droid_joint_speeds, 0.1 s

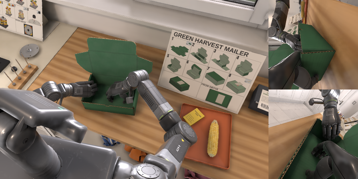R joints 51 19 -54 81 74 -72 -48, 471 -4 777, 1 1 -100, -1 100 1, 49, tips 15 15 124, 21 79 125, 4 79 125, -12 80 122, -27 82 110. L joints 32 49 -50 110 52 -33 -56, 496 148 799, 71 0 -70, -4 100 -4, 15, tips 16 -32 122, 21 -63 126, 4 -61 125, -13 -59 121, -27 -58 109. Torso joints 268. Base. Camera -73 -234 1728, 55 14 -83, 21 -98 -3

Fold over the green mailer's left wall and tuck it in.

[0.00, 0.00, 0.00, 0.00, 0.00, 0.00, -0.01, 0.45, 0.000, 0.000, 0.000, 0.000, 0.000, 0.000, 0.000, 0.000, 0.000, 0.000, 0.000, 0.000, 0.000, 0.000, 0.000, -0.02, 0.03, 0.01, 0.02, 0.01, 0.01, 0.00, 1.00, 0.000, -0.072, -0.032, -0.004, 0.036, -0.024, -0.003, 0.023, -0.011, 0.008, 0.015, -0.004, 0.000, 0.000, 0.000, 0.002, 0.000, 0.000, 0.00]
